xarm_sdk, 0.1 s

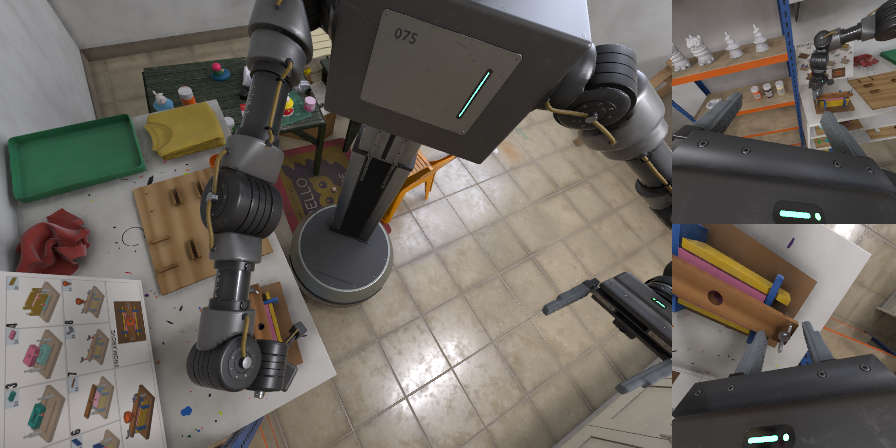R 631 -102 94, 0 0 -100, 17 98 0, 50. L 463 329 452, 65 -71 -28, -75 -53 -39, 110. Camera 625 -62 862, -45 -1 -89, -30 94 14
right.set_servo_cartesian([631.0, -102.2, 93.9, -179.9, 0.1, 170.0])
right.set_gripper_position(387)
left.set_servo_cartesian([463.3, 328.7, 452.1, -125.8, -61.2, -105.3])
left.set_gripper_position(850)

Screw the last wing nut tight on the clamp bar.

right.set_servo_cartesian([630.9, -102.0, 94.9, -179.9, 0.0, 199.0])
left.set_servo_cartesian([463.5, 328.9, 452.0, -125.9, -61.2, -105.3])
